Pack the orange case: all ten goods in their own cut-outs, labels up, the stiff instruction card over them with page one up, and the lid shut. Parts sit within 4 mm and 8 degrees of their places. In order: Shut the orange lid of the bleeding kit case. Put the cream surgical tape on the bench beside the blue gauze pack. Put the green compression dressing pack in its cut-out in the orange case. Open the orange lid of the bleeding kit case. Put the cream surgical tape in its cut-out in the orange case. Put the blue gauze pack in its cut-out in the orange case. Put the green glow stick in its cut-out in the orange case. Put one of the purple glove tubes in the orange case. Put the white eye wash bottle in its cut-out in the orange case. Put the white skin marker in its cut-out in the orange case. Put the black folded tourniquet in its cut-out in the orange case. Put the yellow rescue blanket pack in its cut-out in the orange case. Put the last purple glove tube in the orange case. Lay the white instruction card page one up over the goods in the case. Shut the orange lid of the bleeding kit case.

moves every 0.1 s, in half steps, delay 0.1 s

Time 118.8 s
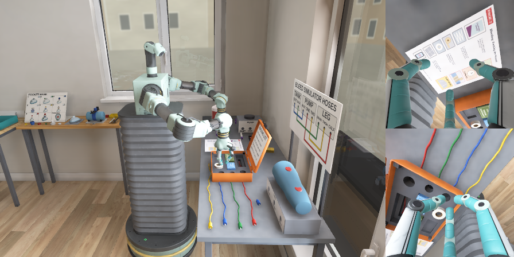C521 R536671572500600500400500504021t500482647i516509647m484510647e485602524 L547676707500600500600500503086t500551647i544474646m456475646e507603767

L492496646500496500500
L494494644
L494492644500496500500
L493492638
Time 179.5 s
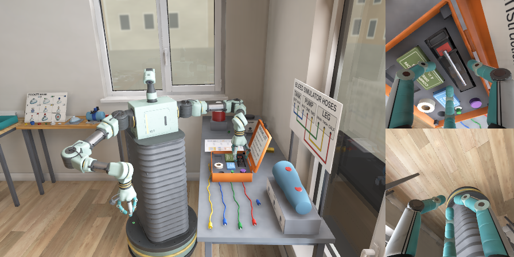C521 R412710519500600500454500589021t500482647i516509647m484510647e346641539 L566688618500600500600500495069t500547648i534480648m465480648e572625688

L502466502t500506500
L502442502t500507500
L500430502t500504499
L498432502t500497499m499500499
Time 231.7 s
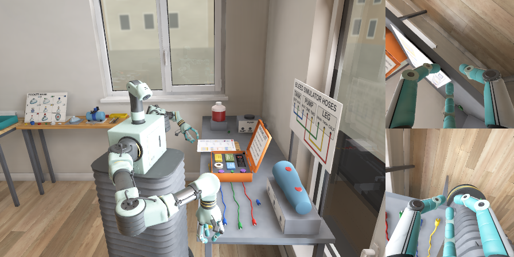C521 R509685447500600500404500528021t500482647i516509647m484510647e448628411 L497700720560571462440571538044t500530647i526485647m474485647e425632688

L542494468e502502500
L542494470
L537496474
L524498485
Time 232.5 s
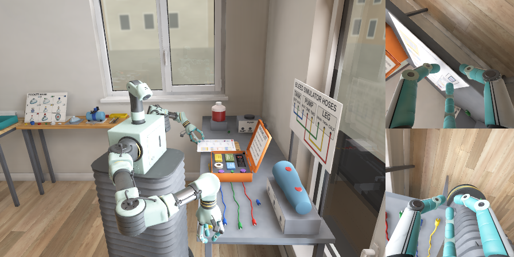C521 R509685447500600500404500528021t500482647i516509647m484510647e448628411 L506700714560571462440571538044t500530647i526485647m474485647e426632689

hold
Lt500494500i495503500m505503500
hold
Lt500494500i495503500
Lt500494500i495503500m505503500
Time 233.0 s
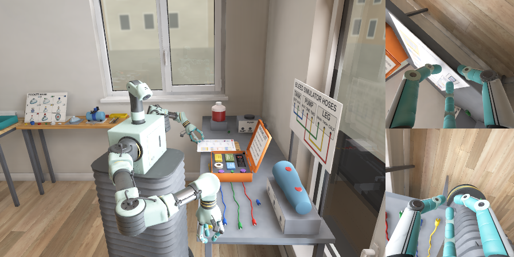C521 R509685447500600500404500528021t500482647i516509647m484510647e448628411 L506700714560571462440571538033t500524647i521488647m479487647e426632689

Lt500495500i495503500m505503500
Lt500495500i495503500m505503500
Lt500494500i495503500m505503500
Lt500494500i495503500m505503500
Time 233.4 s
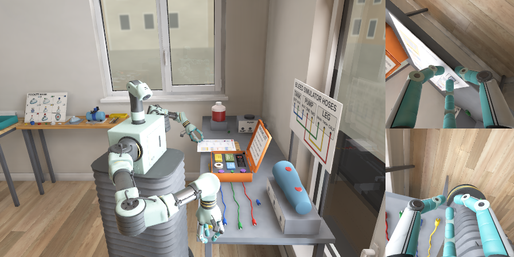C521 R509685447500600500404500528021t500482647i516509647m484510647e448628411 L506700714560571462440571538022t500519647i517490647m484490647e426632689

Lt500499500i495503500m505503500
Lt500500499i494504499m505504499
Li494504499m506504499
Li494504499m506504499
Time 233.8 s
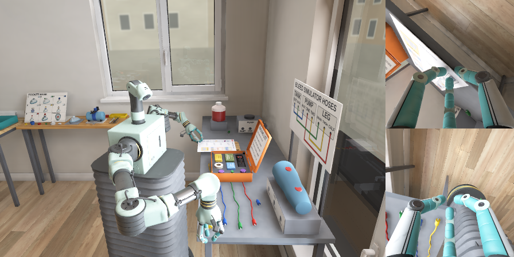C521 R509685447500600500404500528021t500482647i516509647m484510647e448628411 L506700714560571462440571538015t500520648i511492647m488493647e426632689

Li495504499
Li495504499m505504499
Li495504499m505504499
Li497503499m503503499
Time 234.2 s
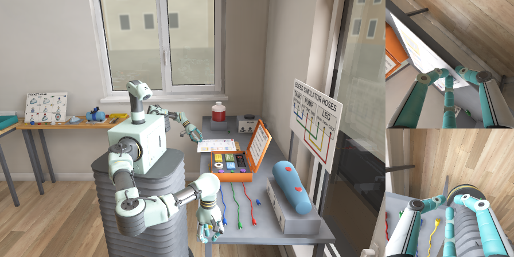C521 R509685447500600500404500528021t500482647i516509647m484510647e448628411 L506700714560571462441571538011t500521648i508494648m492494647e426632689

Lt500485493i486510490m514509490
Lt500474486i474516477m526516477
Lt500467479i466521465m533521466
Lt500469480i468520467m531520468
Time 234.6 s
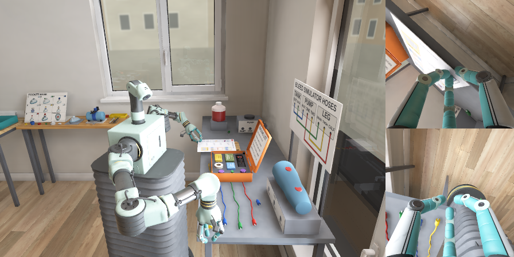C521 R509685447500600500404500528021t500482647i516509647m484510647e448628411 L506700713560570462441571538005t500519647i505496645m495496645e426632689

L498498500i468520469m531519470
L498490500i469519470
L500480498
L502466496
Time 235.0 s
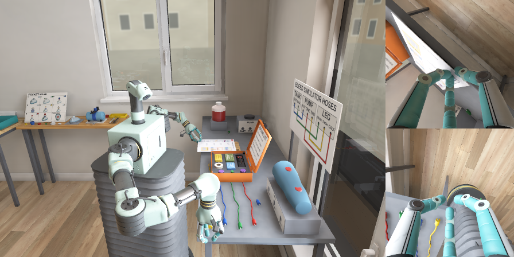C521 R509685447500600500404500528021t500482647i516509647m484510647e448628411 L506699713561570462441572537003t500518647i505497644m496498644e426632689

L502454496
L504444496
L509436495t500470481
L511430491
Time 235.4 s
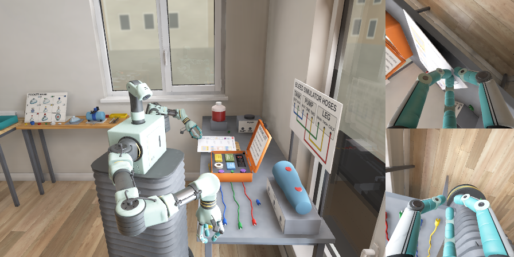C521 R509685447500600500404500528021t500482647i516509647m484510647e448628411 L507690713560570462441572538002t500517646i505498644m496498644e425626689

L513422487e494460499
L518416484
L526408483t500473483
L533402477
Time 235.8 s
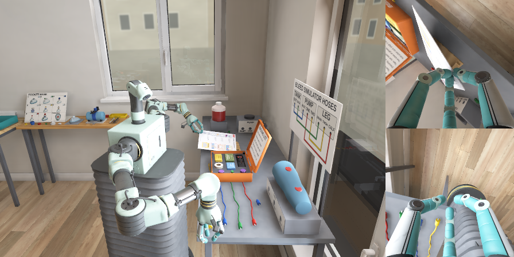C521 R509685447500600500404500528021t500482647i516509647m484510647e448628411 L511677711560570462441571538000t500514645i506499645m497497644e424619688

L537398474
L542396470t500475484
L544394469t500476484
L543390473e522452498
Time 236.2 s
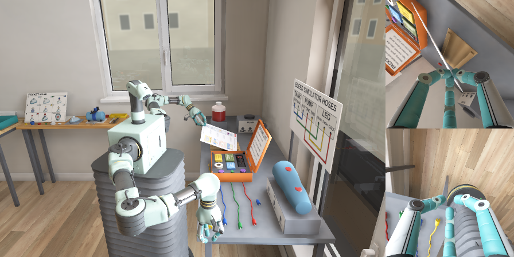C521 R509685447500600500404500528021t500482647i516509647m484510647e448628411 L518661707560571462440571538000t500512644i505498645m496498644e426610688

L541388474e526454499
L535386476t500478486e525454497
L531386473502502498500e521454494
L519396472507510493500
